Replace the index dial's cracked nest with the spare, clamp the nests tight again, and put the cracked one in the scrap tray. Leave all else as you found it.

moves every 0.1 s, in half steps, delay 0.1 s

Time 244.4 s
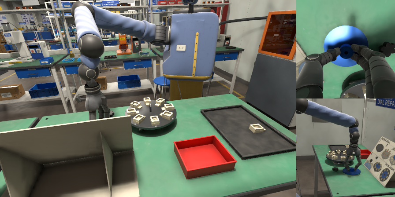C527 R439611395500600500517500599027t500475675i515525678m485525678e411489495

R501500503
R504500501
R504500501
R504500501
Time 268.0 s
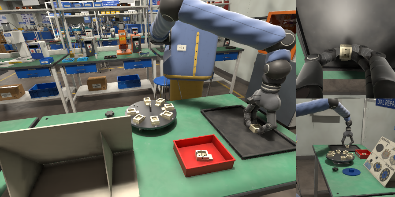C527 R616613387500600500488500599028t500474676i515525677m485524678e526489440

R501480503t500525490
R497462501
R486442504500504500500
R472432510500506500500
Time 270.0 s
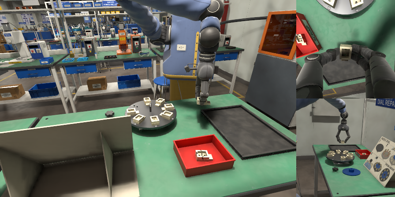C527 R555585407501600500522500598028t500474676i515525677m485524678e468465461

R420490528501512503500e433498540
R420490528501512503500
R420490528499512502500
R418492527500512500500e431500546
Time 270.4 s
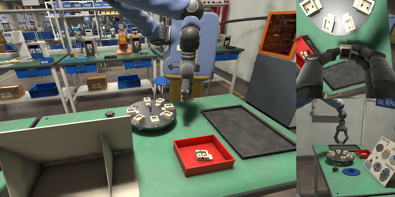C527 R538583413500600500531500595028t500474676i515525677m485524678e453465470

R416492527502512501500
R417488525502512501500
R419490525501512503500
R421490526499512502500e440504551
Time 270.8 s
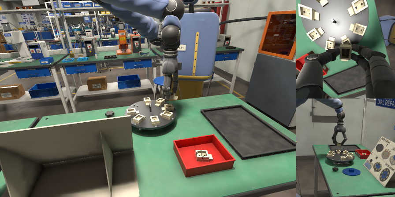C527 R520582418501600500539500592028t500474676i515525677m485524678e438465480

R421494526499512502500
R421498524500512500500
R420506521502512501500e447518551
R420510523502512501500
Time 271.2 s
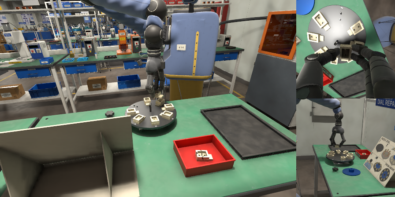C527 R502582423501600500547500588028t500474676i515525677m485524678e425466492

R420510523501512503500
R422514522499512502500e451522550
R431528519499510502500
R445542515499508502500
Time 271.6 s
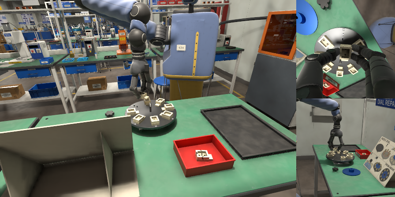C527 R485585427501600500554500584028t500474676i515525677m485524678e414470503

R462546509
R478538504
R492520504500502500500
R499506504
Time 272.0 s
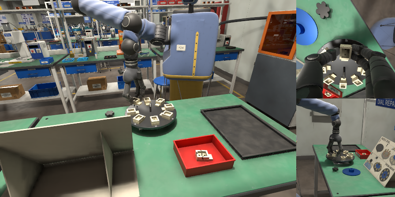C527 R478595429500600500557500582028t500474676i515525677m485524678e409476507

hold
hold
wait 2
R504496501
R504496499
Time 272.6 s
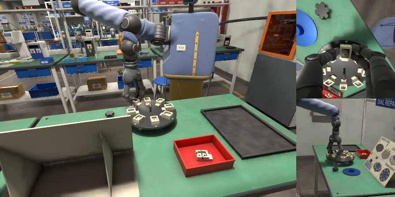C527 R477595429500600500557500582028t500474676i515525677m485524678e408477507

R504496499
hold
hold
R503498503500498500500
R503500503
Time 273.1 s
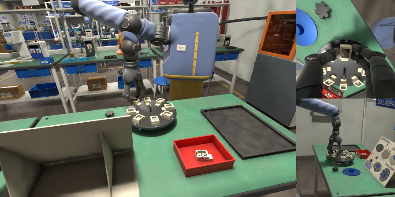C527 R478595429500600500557500582028t500474676i515525677m485524678e408477507

R503502503e503498499
R504502501499498502500
hold
hold
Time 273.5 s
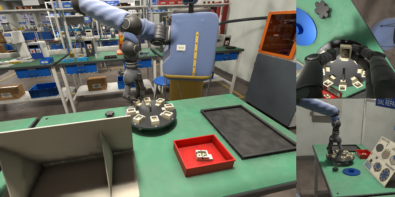C527 R478596429500600500556500583028t500474676i515525677m485524678e409476506

hold
R503498503
R503500503
hold
R502500501
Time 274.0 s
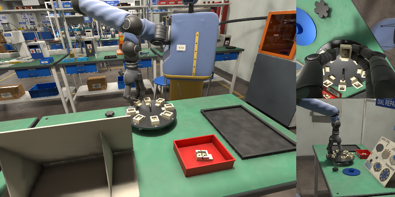C527 R478596429500600500556500583028t500474676i515525677m485524678e409476506

R502500501
R502502501
R502502501
R501502503
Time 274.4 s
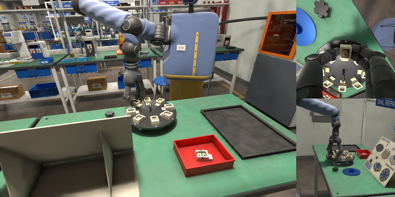C527 R478597429500600500556500583028t500474676i515525677m485524678e409477506

R503500503
R504500501
R504502501
R502502501
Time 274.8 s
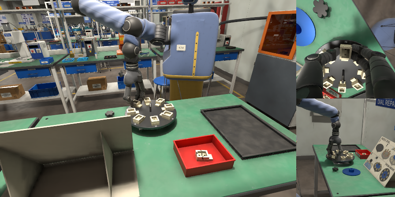C527 R478598429500600500556500583028t500474676i515525677m485524678e409477506

R502502501
R501502503
R501502503
hold
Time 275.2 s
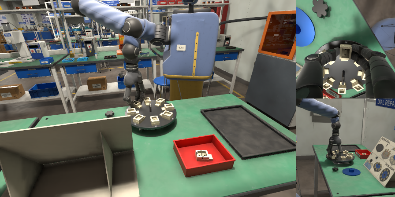C527 R478599429500600500556500583028t500474676i515525677m485524678e409478505

R502502501
R502502501
R504502501i500481494m500477492
R504502501
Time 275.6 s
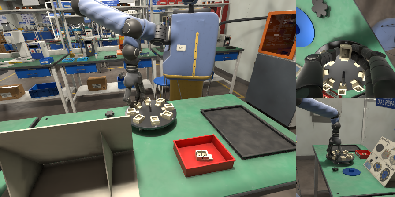C527 R478600429500600500556500583028t500474676i515525677m485524678e409479505

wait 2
R503502503500500500500t500513496i500491498m500488497
Rt500499500i500499500m500499500
Rt500499500i500501500m500501500
Rt500498500i500503500m500503500
Rt500497500i500504500m500504500
R502498501i500504500m500504500
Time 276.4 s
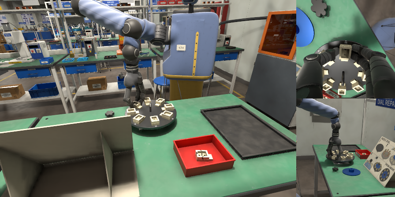C527 R478600429500600500556500583033t500471676i515527677m485526678e409479505

R501494503t500497500i500504500m500504500
R501486503m500504500
R503472503i500501500m500503500
R504462501
R504472501t500499500i500501500
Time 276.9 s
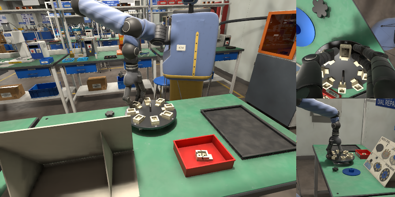C527 R478598429500600500556500583040t500468676i515531678m485530678e409478506

hold
hold
R502498501
R502494501t500495500i500505500m500505500
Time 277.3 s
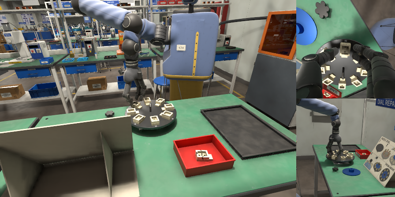C527 R478594429500600500556500583041t500467676i515531678m485531678e409477507

R497482497500498500500t500492500i500508500m500508500
R488472492500496500500
R475472478500492500500e500490506
R463480465500488500500
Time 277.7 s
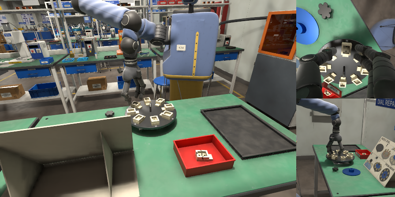C527 R477591428500600500555500584054t500461676i515538678m485538678e409475508

R453490456500486500500
R447498454499484502500
R446502452499484502500e505504491
R446502452499484502500
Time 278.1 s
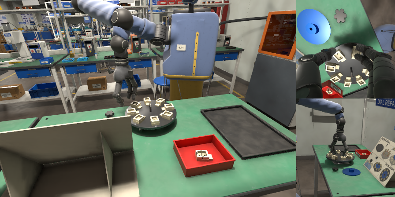C527 R467590420501600501546499589057t500460676i515539678m485539678e409475507

R448500451497482501500
R448500451497482501500
R448506452499484502500
R449512455499484502500e511508478
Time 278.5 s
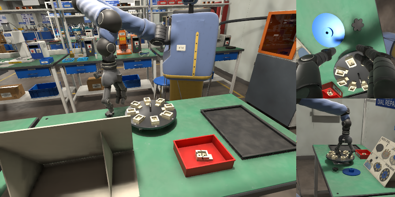C527 R455590409501600501534499594057t500460676i515539678m485539678e411476505

R455522457497484501500
R458532460497486501500
R463542464497488501500
R468548469499488502500
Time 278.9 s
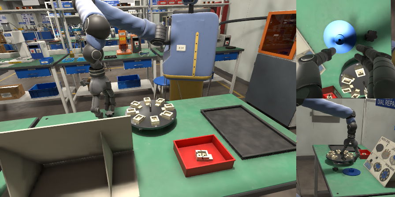C527 R445595400501600501523499597057t500460676i515539678m485539678e413478500

R481544480497492501500
R494536492497496501500e500520485
R500518500
hold
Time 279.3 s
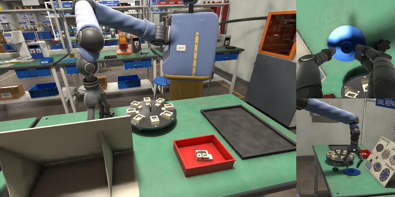C527 R440605395500600501517499599057t500460676i515539678m485539678e414483495

R503498503
hold
hold
hold
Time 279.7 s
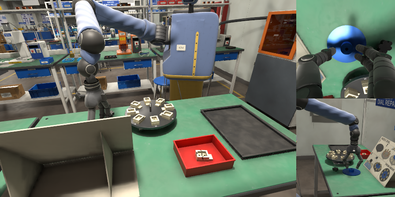C527 R440606395500600500517500599057t500460676i515539678m485539678e414483495

R503504503
R503510505
R501518504
R501522504
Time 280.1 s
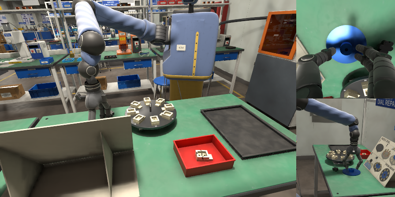C527 R440608395500600500517500599057t500460676i515539678m485539678e413484495

R501520504
R501512503e493526496
hold
hold
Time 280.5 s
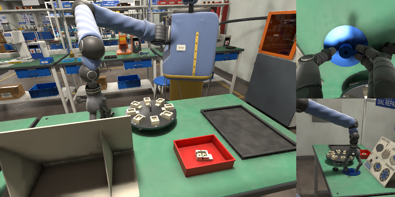C527 R439612396500600500517500599057t500460676i515539678m485539678e412487495

hold
Rt500504500i500496500m500496500
hold
Rt500504500i500496500m500496500
Rt500504500i500496500m500496500
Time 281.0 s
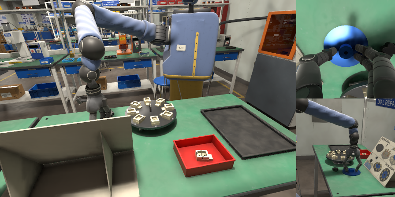C527 R440612396500600500517500599051t500463676i515536678m485536678e412488495

Rt500504500i500496500m500496500
Rt500504500i500496500m500496500
Rt500504500i500496500m500496500
Rt500504500i500496500m500496500
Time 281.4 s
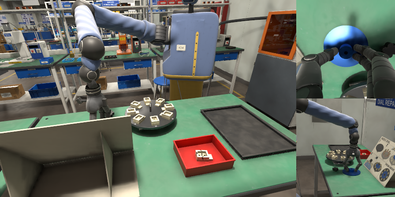C527 R439612396500600500517500599042t500467676i515532678m485532678e412488495

Rt500504500i500496500m500496500
Rt500499500i500496500m500496500
Ri500496500m500496500
Ri500496500m500496500
Ri500496500m500496500
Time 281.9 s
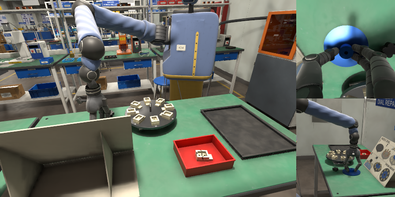C527 R440612396500600500517500599036t500468676i515527678m485526678e412488495

Rt500505499i500498499m500497499
Rt500515496i500491497m500490497
Rt500525491i500484494m500483494
Rt500526490i500481493m500481493
Rt500526490i500480493m500480493
Rt500525491
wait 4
R503494503
hold
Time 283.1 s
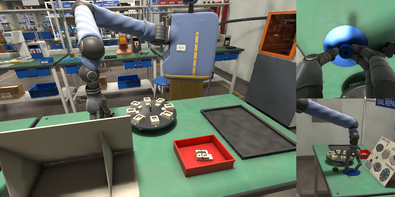C527 R439612396500600500517500599030t500471676i515524677m485524677e412488495

hold
hold
R501482503
R501466503
R504444501
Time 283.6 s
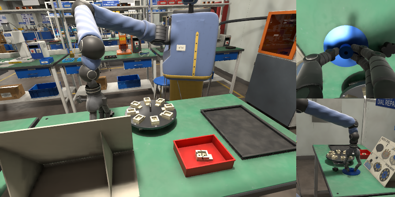C527 R439611396500600500517500599030t500471676i515524677m485524677e412487495

R504430501
R508426500500498500500
R514430502500496500500
R522432505502494501500
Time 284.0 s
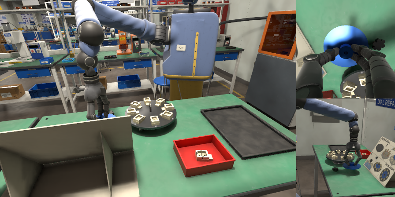C527 R440598396500600500516500599030t500471676i515524677m485524677e412482498

R529434509502492501500e514466502
R534438513500492500500
R540448514500492500500
R551464518500492500500
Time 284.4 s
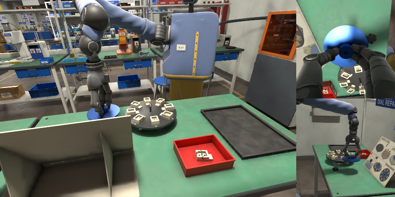C527 R446585398500600500511500599030t500472676i515524677m485524677e414474500

R561480521502490501500
R564488522502490501500e513490491
R565488520500490500500
R566488523501490498500
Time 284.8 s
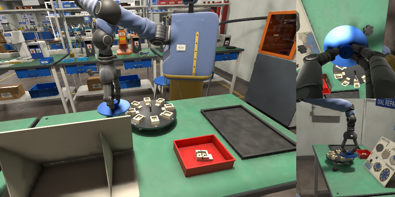C527 R458582401499600500504500600030t500472676i515524677m485524677e416471500

R564488524501490498500
R566490523500492500500
R567490521500492500500e517490486
R568490523503490499500
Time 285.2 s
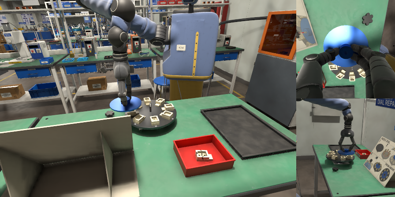C527 R472581406499600500497500600030t500472676i515524677m485524677e418469499

R566488523501490498500
R566488524500490500500
R564490524500490500500
R564500522501490498500
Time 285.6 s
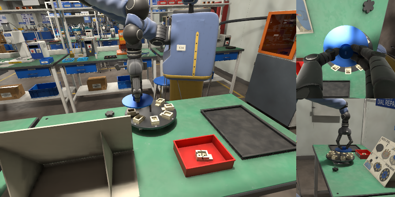C527 R485579410499600500490500600030t500472676i515524677m485524677e422467496

R562510521501490498500e517502478
R552510516502492501500
R540504512500492500500
R521500506
